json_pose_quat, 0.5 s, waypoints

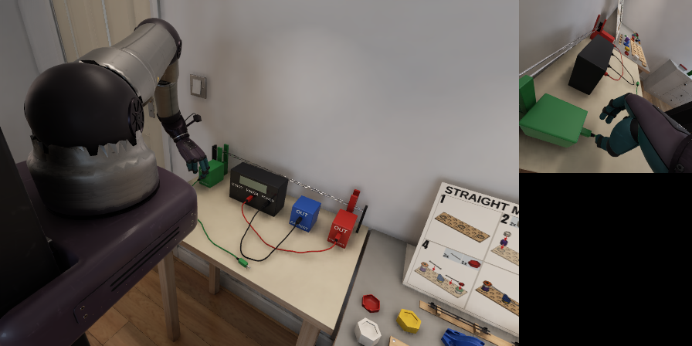R 562 221 84, 10 -2 -99, -24 -97 0, 28, tips 14 25 124, 24 68 125, 6 69 125, -10 40 60, -22 40 54. Base. Camera -133 -303 582, 81 32 -49, 42 -90 10
{"arm": {"position": [0.562, 0.221, 0.084], "rotation": [0.006, 0.991, -0.122, 0.050], "gripper": 0.028, "thumb": [0.014, 0.025, 0.124], "index": [0.024, 0.068, 0.125], "middle": [0.006, 0.069, 0.125], "ring": [-0.010, 0.040, 0.060], "little": [-0.022, 0.040, 0.054]}, "base": [0.000, 0.000, 0.000]}

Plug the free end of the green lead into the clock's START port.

{"arm": {"position": [0.470, 0.109, 0.102], "rotation": [0.020, 0.909, -0.413, 0.041], "thumb": [0.015, 0.025, 0.124], "middle": [0.006, 0.068, 0.125], "ring": [-0.010, 0.040, 0.065], "little": [-0.021, 0.039, 0.059]}, "base": [0.000, 0.000, -0.001]}
